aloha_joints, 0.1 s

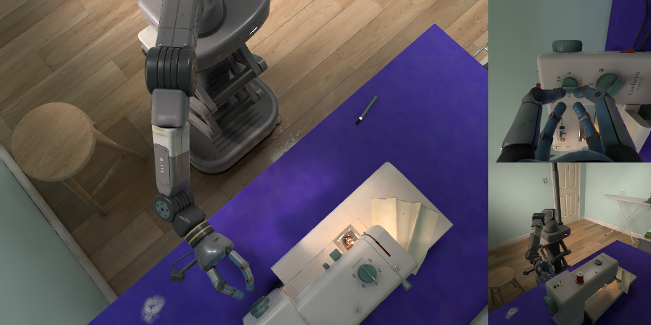R joints 45 72 58 -56 -57 -96, 604 -357 954, 100 -2 0, 2 71 -70, 21, tips 0 -17 123, 17 0 123, 0 17 123, -17 0 123. Torso joints 180. Camera 565 -313 1787, -18 15 -97, 66 75 -1
[0.782, 1.255, 1.019, -0.973, -0.987, -1.668, 0.16, 0.000, -0.017, 0.123, 0.017, 0.000, 0.123, 0.000, 0.017, 0.123, -0.017, 0.000, 0.123, 0.180]

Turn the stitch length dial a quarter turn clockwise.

[0.765, 1.347, 0.816, -1.042, -0.927, -1.539, 0.17, 0.000, -0.017, 0.123, 0.017, 0.000, 0.123, 0.000, 0.017, 0.123, -0.017, 0.000, 0.123, 0.180]
